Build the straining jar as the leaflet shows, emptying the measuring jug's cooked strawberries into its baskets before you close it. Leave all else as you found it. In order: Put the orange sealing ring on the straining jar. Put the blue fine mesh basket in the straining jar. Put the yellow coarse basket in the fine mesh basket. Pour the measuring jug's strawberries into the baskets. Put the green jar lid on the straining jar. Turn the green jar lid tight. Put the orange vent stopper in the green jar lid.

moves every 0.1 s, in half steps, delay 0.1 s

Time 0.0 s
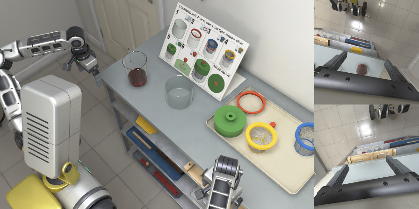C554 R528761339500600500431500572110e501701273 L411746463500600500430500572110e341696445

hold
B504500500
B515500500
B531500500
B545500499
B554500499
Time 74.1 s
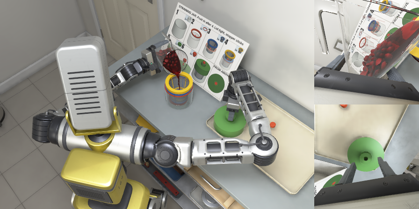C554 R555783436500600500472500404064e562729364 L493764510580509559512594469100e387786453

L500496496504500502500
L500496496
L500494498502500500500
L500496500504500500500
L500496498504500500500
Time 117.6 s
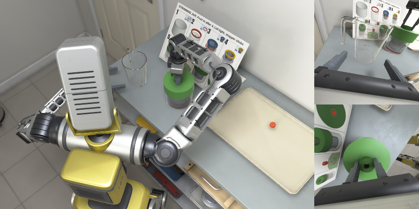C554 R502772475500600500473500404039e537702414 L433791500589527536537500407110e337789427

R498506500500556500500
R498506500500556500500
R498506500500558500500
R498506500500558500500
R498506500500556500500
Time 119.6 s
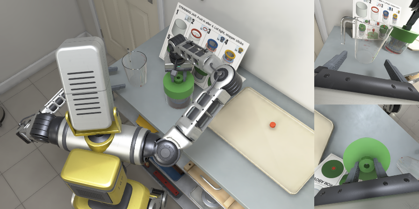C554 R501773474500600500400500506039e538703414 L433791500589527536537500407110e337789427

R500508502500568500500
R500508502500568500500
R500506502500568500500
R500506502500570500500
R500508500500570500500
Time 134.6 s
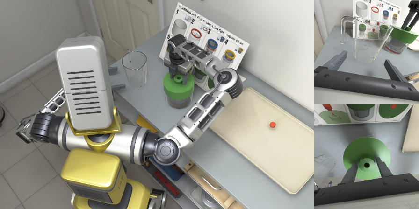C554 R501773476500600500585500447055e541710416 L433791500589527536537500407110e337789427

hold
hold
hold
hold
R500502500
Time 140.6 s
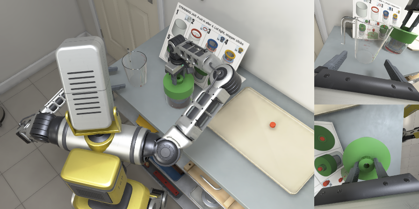C554 R502774475500600500428501431041e538704415 L433791500590527536537500407110e337789427

R500526500
R500530500
R500532500500502500500
R500532500500506500500
R500532500500510500500
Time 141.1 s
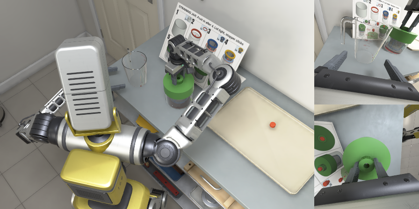C554 R502774475500600501428501431041e538704416 L433791500590526536537500407110e337789427

R500534500500512500500
R500532500500512500500
R500532500500512500500
hold
R500532500500508500500
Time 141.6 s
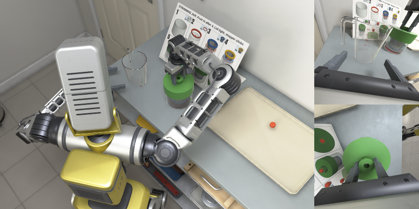C554 R502774475500600501424501435041e537704416 L433791500590526536537500407110e337789427

R500532500500508500500
R502532500500508500500
R502532500500508500500
R502534502500510500500
hold
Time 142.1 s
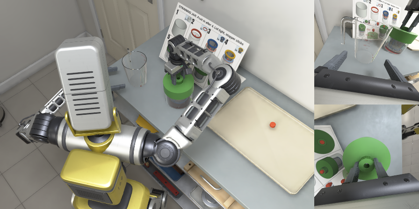C554 R501774475500600501423501436041e537703416 L433791500590526536537500407110e337789427

R502532502500508500500
R502532500500510500500
hold
R502532500500510500500
R502532502500512500500
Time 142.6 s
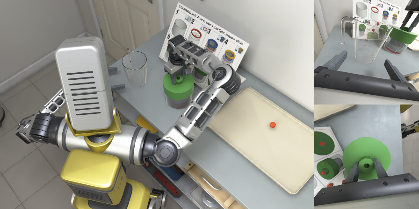C554 R501774475500600501421501439041e537703416 L433791500590526536537500407110e337789427

R502534502500514500500
R502534500500516500500
R502532500500516500500
R502532500500516500500
R502534500500514500500
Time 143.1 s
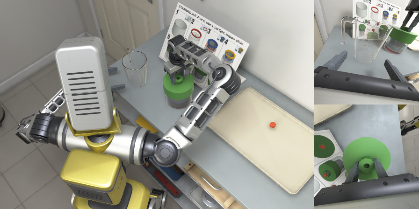C554 R501774475500600501416501445041e537703416 L433791500590526536537500407110e337789427

R502534502498514500500
R502532502498516500500
R504532500500516500500
R504534500500514500500
R504534500500514500500
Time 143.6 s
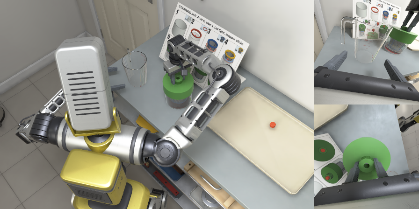C554 R501774475500600501412501453041e537704416 L433791500590526536537500407110e337789427

R504534500500516500500
R504534500500516500500
R504534500498516500500
R504534500498516500500
R504532500498514500500
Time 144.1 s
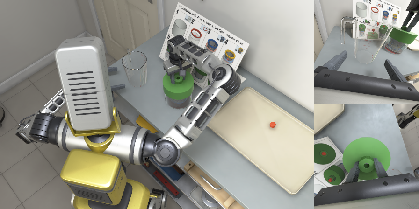C554 R501774475500600501408501460041e537704416 L433791500590526536537500407110e337789427

R504534500498512500500
hold
R504534498498510500500
hold
R504534498498510500500
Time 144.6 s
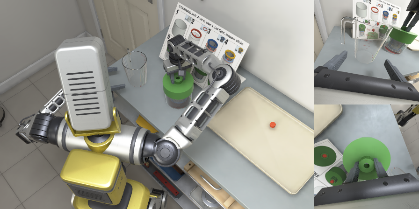C554 R501774475500600501406501465041e537704416 L433791500590526536537500407110e337789427

R504534498498510500500
R504534498498512500500
R504534498498516500500
R504534498498516500500
R504534500498516500500
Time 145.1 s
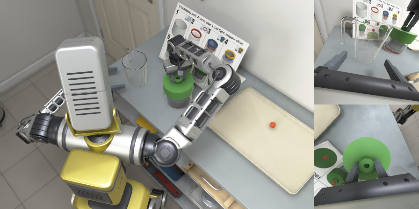C554 R501774475500600501405501470041e537704416 L433791500590526536537500407110e337789427

R504532500498516500500
R504534500498516500500
R504534498498514500500
R504534498498514500500
R504532498498516500500
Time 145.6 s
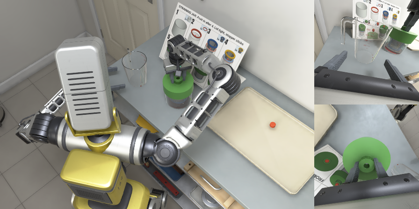C554 R501774475500600501402501478041e537704416 L433791500590526536537500407110e337789427

R504532498498514500500
hold
hold
Re512526505
hold
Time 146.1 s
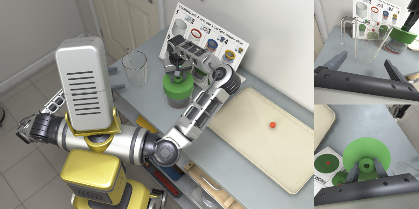C554 R501774475500600501401501483041e537704416 L433791500590526536537500407110e337789427

hold
hold
hold
hold
hold
